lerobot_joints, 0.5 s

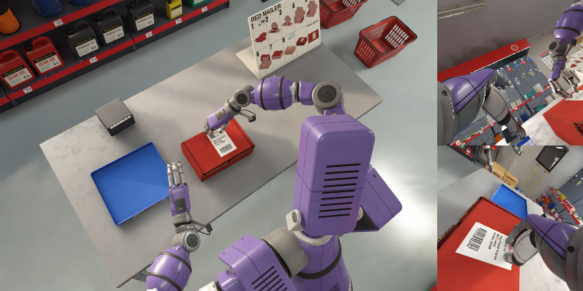R joints 120 30 -124 79 -40 38 123, 548 -67 97, 1 0 -100, 22 98 0, 21, tips 13 29 124, 21 65 125, 3 65 125, -12 65 122. L joints 40 82 -60 138 115 43 -57, 437 177 191, 78 -33 -53, -48 20 -85, 96, tips 15 12 123, 21 -105 124, 4 -107 125, -12 -107 121. Torso joints 481. Base. Camera 89 332 1235, 32 -29 -90, -58 -81 6
{"right_j1.pos": 120.3, "right_j2.pos": 30.5, "right_j3.pos": -123.8, "right_j4.pos": 79.4, "right_j5.pos": -40.3, "right_j6.pos": 37.5, "right_j7.pos": 122.8, "right_grip.pos": 22, "right_thumb_x.pos": 12.6, "right_thumb_y.pos": 29.1, "right_thumb_z.pos": 123.8, "right_index_x.pos": 21.5, "right_index_y.pos": 64.7, "right_index_z.pos": 125.1, "right_middle_x.pos": 3.2, "right_middle_y.pos": 65.0, "right_middle_z.pos": 125.0, "right_ring_x.pos": -12.2, "right_ring_y.pos": 65.2, "right_ring_z.pos": 121.7, "left_j1.pos": 40.5, "left_j2.pos": 81.5, "left_j3.pos": -60.0, "left_j4.pos": 138.4, "left_j5.pos": 115.3, "left_j6.pos": 43.4, "left_j7.pos": -56.6, "left_grip.pos": 100, "left_thumb_x.pos": 14.8, "left_thumb_y.pos": 12.1, "left_thumb_z.pos": 122.9, "left_index_x.pos": 21.3, "left_index_y.pos": -105.2, "left_index_z.pos": 124.4, "left_middle_x.pos": 3.7, "left_middle_y.pos": -106.5, "left_middle_z.pos": 125.4, "left_ring_x.pos": -12.4, "left_ring_y.pos": -106.9, "left_ring_z.pos": 121.4, "t1.pos": 481.4, "forward.pos": 0.0, "left.pos": 0.0, "turn_left.pos": 0.0}

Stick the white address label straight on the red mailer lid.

{"right_j1.pos": 122.1, "right_j2.pos": 32.3, "right_j3.pos": -126.5, "right_j4.pos": 86.2, "right_j5.pos": -42.1, "right_j6.pos": 33.5, "right_j7.pos": 125.7, "right_grip.pos": 23, "right_thumb_x.pos": 16.6, "right_thumb_y.pos": 28.7, "right_thumb_z.pos": 125.8, "right_index_x.pos": 20.5, "right_index_y.pos": 64.8, "right_index_z.pos": 125.2, "right_middle_x.pos": 4.1, "right_middle_y.pos": 65.7, "right_middle_z.pos": 126.0, "right_ring_x.pos": -12.2, "right_ring_y.pos": 65.1, "right_ring_z.pos": 121.7, "left_j1.pos": 40.6, "left_j2.pos": 81.5, "left_j3.pos": -60.0, "left_j4.pos": 138.4, "left_j5.pos": 115.5, "left_j6.pos": 43.3, "left_j7.pos": -56.7, "left_grip.pos": 100, "left_thumb_x.pos": 14.9, "left_thumb_y.pos": 11.6, "left_thumb_z.pos": 123.3, "left_index_x.pos": 21.3, "left_index_y.pos": -105.7, "left_index_z.pos": 124.4, "left_middle_x.pos": 3.7, "left_middle_y.pos": -106.7, "left_middle_z.pos": 125.4, "left_ring_x.pos": -12.3, "left_ring_y.pos": -106.5, "left_ring_z.pos": 121.3, "t1.pos": 481.0, "forward.pos": -0.2, "left.pos": -0.2, "turn_left.pos": 0.0}
